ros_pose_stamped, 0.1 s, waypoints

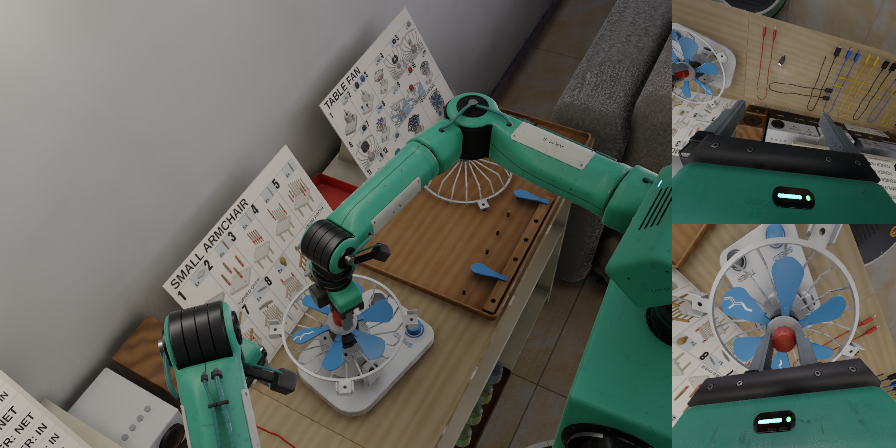R 572 21 207, 0 0 -100, -86 51 0, 33. L 537 335 428, 0 0 -100, 0 100 0, 110. Base. Camera 140 598 1322, 37 -53 -76, -87 -47 -10
right_pose: {position: {x: 0.5724, y: 0.0212, z: 0.2067}, orientation: {x: 0.494, y: -0.870, z: 0.000, w: 0.002}}
right_gripper: {position: 0.0327}
left_pose: {position: {x: 0.5372, y: 0.3352, z: 0.4280}, orientation: {x: 0.000, y: -1.000, z: 0.001, w: 0.001}}
left_gripper: {position: 0.1100}
base: {forward: 0.0000, left: 0.0000, turn_left: 0.000}

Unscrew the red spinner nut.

right_pose: {position: {x: 0.5720, y: 0.0217, z: 0.2099}, orientation: {x: 0.494, y: -0.869, z: 0.000, w: 0.003}}
right_gripper: {position: 0.0000}
left_pose: {position: {x: 0.5368, y: 0.3347, z: 0.4283}, orientation: {x: 0.000, y: -1.000, z: 0.000, w: 0.001}}
base: {forward: 0.0003, left: 0.0008, turn_left: -0.001}
